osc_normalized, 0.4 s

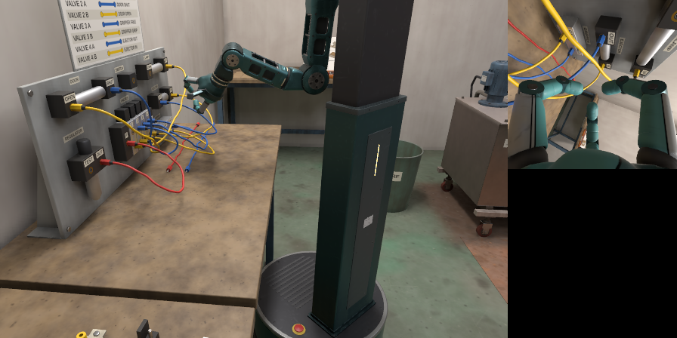R 398 265 1018, 93 5 -37, 36 -34 87, 32, tips 0 -24 137, 21 12 137, -21 12 136. Base. Camera -690 864 1290, 71 -56 -42, -62 -78 -2

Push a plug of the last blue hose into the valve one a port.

[0.227, -0.401, -0.092, 0.195, 0.070, -0.373, 0.56, 0.000, 0.000, 0.000, 0.000, 0.000, 0.000, 0.000, 0.000, 0.000, 0.000, 0.000, 0.000]
